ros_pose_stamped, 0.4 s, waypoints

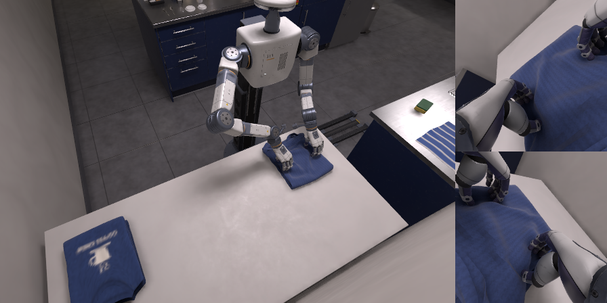R 463 -86 25, 0 0 -100, 92 40 0, 45, tips 14 18 124, 21 79 125, 5 78 126, -12 78 122, -28 79 110. L 459 101 23, 1 0 -100, -100 -3 -1, 46, tips 15 -16 124, 21 -77 125, 4 -77 125, -12 -78 121, -28 -80 110. Base. Camera 1020 -689 1183, -53 25 -81, 43 90 0
right_pose: {position: {x: 0.4635, y: -0.0862, z: 0.0252}, orientation: {x: 0.549, y: 0.836, z: 0.002, w: 0.001}}
right_gripper: {position: 0.0453}
right_thumb: {thumb_x: 0.0143, thumb_y: 0.0180, thumb_z: 0.1238}
right_index: {index_x: 0.0214, index_y: 0.0788, index_z: 0.1252}
right_middle: {middle_x: 0.0045, middle_y: 0.0777, middle_z: 0.1259}
right_ring: {ring_x: -0.0123, ring_y: 0.0776, ring_z: 0.1217}
right_little: {little_x: -0.0280, little_y: 0.0794, little_z: 0.1096}
left_pose: {position: {x: 0.4587, y: 0.1010, z: 0.0234}, orientation: {x: -0.717, y: 0.697, z: -0.004, w: 0.003}}
left_gripper: {position: 0.0461}
left_thumb: {thumb_x: 0.0151, thumb_y: -0.0159, thumb_z: 0.1241}
left_index: {index_x: 0.0210, index_y: -0.0770, index_z: 0.1250}
left_middle: {middle_x: 0.0041, middle_y: -0.0770, middle_z: 0.1253}
left_ring: {ring_x: -0.0119, ring_y: -0.0783, ring_z: 0.1211}
left_little: {little_x: -0.0277, little_y: -0.0797, little_z: 0.1096}
base: {forward: 0.0000, left: 0.0000, turn_left: 0.000}

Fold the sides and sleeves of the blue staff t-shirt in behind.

right_pose: {position: {x: 0.4377, y: -0.0872, z: 0.0234}, orientation: {x: 0.550, y: 0.835, z: 0.001, w: 0.001}}
right_gripper: {position: 0.0467}
right_thumb: {thumb_x: 0.0145, thumb_y: 0.0161, thumb_z: 0.1244}
right_index: {index_x: 0.0204, index_y: 0.0778, index_z: 0.1252}
right_middle: {middle_x: 0.0035, middle_y: 0.0768, middle_z: 0.1251}
right_ring: {ring_x: -0.0122, ring_y: 0.0768, ring_z: 0.1217}
right_little: {little_x: -0.0280, little_y: 0.0787, little_z: 0.1096}
left_pose: {position: {x: 0.4334, y: 0.0998, z: 0.0203}, orientation: {x: -0.717, y: 0.698, z: -0.001, w: 0.001}}
left_gripper: {position: 0.0468}
left_thumb: {thumb_x: 0.0158, thumb_y: -0.0145, thumb_z: 0.1248}
left_index: {index_x: 0.0210, index_y: -0.0770, index_z: 0.1260}
left_middle: {middle_x: 0.0041, middle_y: -0.0765, middle_z: 0.1254}
left_ring: {ring_x: -0.0127, ring_y: -0.0782, ring_z: 0.1219}
left_little: {little_x: -0.0276, little_y: -0.0791, little_z: 0.1095}
